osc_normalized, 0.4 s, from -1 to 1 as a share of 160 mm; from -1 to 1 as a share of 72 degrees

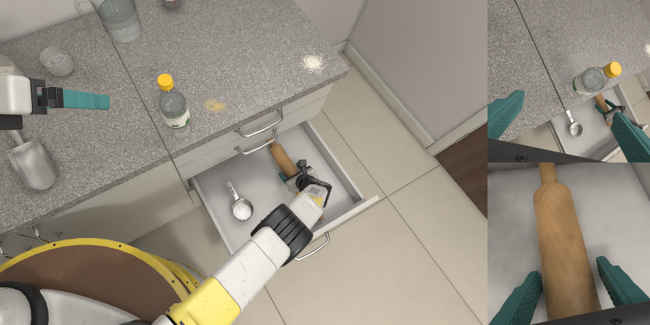R 741 -369 26, 52 31 -80, 69 -70 17, 70. L 480 77 701, 54 -18 -82, 10 -96 27, 110. Camera 277 -269 1150, 37 7 -93, 27 -96 3

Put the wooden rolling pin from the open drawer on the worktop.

[0.006, 0.001, -0.001, 0.002, 0.001, 0.001, 0.46, 0.000, 0.000, 0.000, 0.000, 0.000, 0.000, -1.00]
